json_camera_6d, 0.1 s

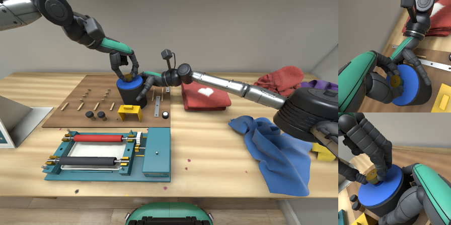R -147 -92 471, -77 63 6, -50 -66 56, 95, tips 15 -10 123, 21 100 126, 4 99 126, -12 97 122, -28 94 107. L -149 -133 411, -1 65 76, -64 58 -51, 23, tips 16 -28 124, 23 -65 125, 6 -67 125, -10 -40 60, -21 -40 54. Base. Head 0 34. Camera 374, 0 -65 -76
{"right": {"position": [-0.147, -0.092, 0.471], "rotation": [-0.392, -0.408, -0.824, -0.498, -0.660, 0.563], "gripper": 0.095, "thumb": [0.015, -0.010, 0.123], "index": [0.021, 0.100, 0.126], "middle": [0.004, 0.099, 0.126], "ring": [-0.012, 0.097, 0.122], "little": [-0.028, 0.094, 0.107]}, "left": {"position": [-0.149, -0.133, 0.411], "rotation": [0.771, 0.490, -0.406, -0.636, 0.581, -0.507], "gripper": 0.023, "thumb": [0.016, -0.028, 0.124], "index": [0.023, -0.065, 0.125], "middle": [0.006, -0.067, 0.125], "ring": [-0.010, -0.040, 0.060], "little": [-0.021, -0.040, 0.054]}, "base": [0.000, 0.000, 0.000], "head": [0.001, 0.600]}

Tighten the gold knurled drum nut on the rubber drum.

{"right": {"position": [-0.147, -0.091, 0.471], "rotation": [-0.392, -0.407, -0.825, -0.499, -0.660, 0.562], "gripper": 0.080, "thumb": [0.014, 0.029, 0.123], "index": [0.021, 0.071, 0.129], "middle": [0.005, 0.077, 0.125], "ring": [-0.012, 0.090, 0.123], "little": [-0.028, 0.094, 0.107]}, "left": {"position": [-0.148, -0.134, 0.412], "rotation": [0.413, 0.694, -0.590, -0.911, 0.312, -0.271], "gripper": 0.008, "thumb": [0.016, -0.042, 0.120], "index": [0.023, -0.061, 0.124], "middle": [0.006, -0.061, 0.123], "ring": [-0.010, -0.040, 0.059], "little": [-0.021, -0.041, 0.052]}, "base": [0.000, 0.000, 0.000], "head": [0.001, 0.600]}
